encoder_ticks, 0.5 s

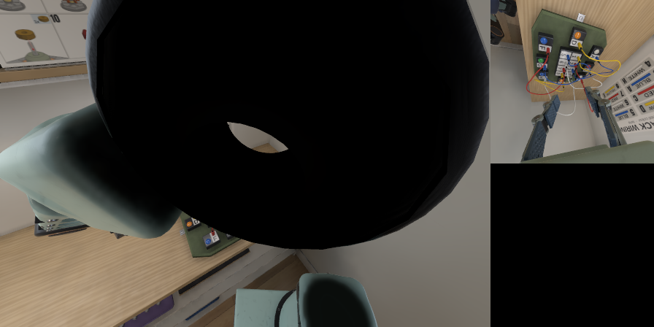R joints -82 17 -7 111 -43 70 125, 306 328 256, 61 -33 -72, 47 88 -1, 62. Torso joints 380. Head 2 42. Camera 4 138 683, 74 3 -67, 4 -100 0
1111,2244,1964,3316,1555,2849,3472,62,380,2075,2526

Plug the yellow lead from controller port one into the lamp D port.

done
